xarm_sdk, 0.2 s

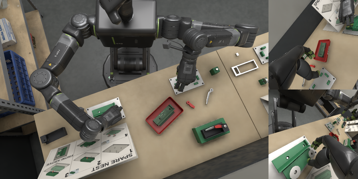R 482 -67 59, -1 1 -100, -69 72 1, 42, tips 15 18 125, 24 75 125, 7 75 125, -10 41 66, -21 39 59. L 330 246 191, 0 0 -100, -100 8 0, 52, tips 15 -13 124, 23 -80 125, 6 -81 125, -10 -41 66, -21 -39 59. Base. Camera 574 45 1009, -23 0 -97, -1 100 0
right.set_servo_cartesian([482.0, -67.1, 59.1, 179.5, -0.1, -136.2])
right.set_gripper_position(369)
right.move_thumb(15.4, 18.5, 124.6)
right.move_index(23.7, 75.2, 125.3)
right.move_middle(6.6, 75.1, 124.9)
right.move_ring(-9.8, 40.5, 65.9)
right.move_little(-21.5, 39.1, 59.4)
left.set_servo_cartesian([330.2, 246.1, 191.3, 179.9, 0.0, -94.3])
left.set_gripper_position(460)
left.move_thumb(15.2, -13.3, 124.4)
left.move_index(23.2, -80.1, 125.4)
left.move_middle(6.3, -80.5, 125.1)
left.move_ring(-10.3, -40.6, 66.4)
left.move_little(-21.4, -38.8, 59.3)
base.move(0.0, 0.0, 0.0)

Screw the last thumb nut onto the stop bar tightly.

right.set_servo_cartesian([483.4, -65.9, 57.9, 179.9, 0.1, -114.7])
right.move_thumb(15.3, 18.6, 124.5)
right.move_index(23.6, 75.5, 125.2)
right.move_middle(6.6, 75.0, 124.9)
right.move_ring(-9.8, 40.4, 65.5)
right.move_little(-20.7, 38.6, 59.5)
left.set_servo_cartesian([330.8, 246.8, 191.5, 179.9, -0.1, -94.3])
left.set_gripper_position(457)
left.move_thumb(15.2, -12.7, 124.4)
left.move_index(23.3, -80.4, 125.4)
left.move_middle(6.3, -80.7, 125.6)
left.move_ring(-10.3, -40.6, 66.5)
left.move_little(-21.2, -38.8, 59.3)
